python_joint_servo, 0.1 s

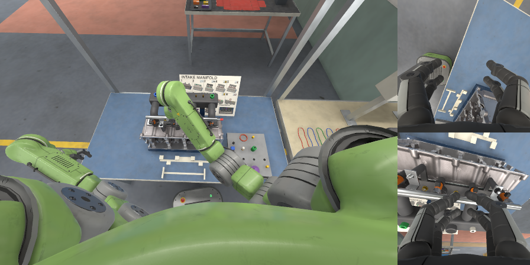R joints -35 -6 55 76 116 142 63, 485 41 339, 28 3 -96, -5 100 2, 11, tips 18 -14 146, 18 13 147, -18 14 147, -18 -14 147. L joints 52 -14 60 61 128 138 -93, 335 517 237, 0 -1 -100, 98 18 0, 84, tips 18 50 146, 18 -50 147, -18 -50 147, -18 50 147. Torso joints 820. Base. Camera 95 -7 927, 45 -7 -89, -14 -99 0
right.servo_j([-0.602, -0.103, 0.959, 1.324, 2.031, 2.483, 1.091])
right.gripper.move(0.011)
right.move_thumb(0.018, -0.014, 0.146)
right.move_index(0.018, 0.013, 0.147)
right.move_middle(-0.018, 0.014, 0.147)
right.move_ring(-0.018, -0.014, 0.147)
left.servo_j([0.902, -0.242, 1.045, 1.073, 2.236, 2.401, -1.625])
left.gripper.move(0.084)
left.move_thumb(0.018, 0.050, 0.146)
left.move_index(0.018, -0.050, 0.147)
left.move_middle(-0.018, -0.050, 0.147)
left.move_ring(-0.018, 0.050, 0.147)
torso.move(0.820)
base.move(0.000, 0.000, 0.000)

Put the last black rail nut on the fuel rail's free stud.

right.servo_j([-0.436, -0.240, 1.053, 1.390, 2.102, 2.495, 0.796])
right.move_index(0.018, 0.014, 0.147)
left.servo_j([0.903, -0.238, 1.042, 1.072, 2.238, 2.398, -1.624])
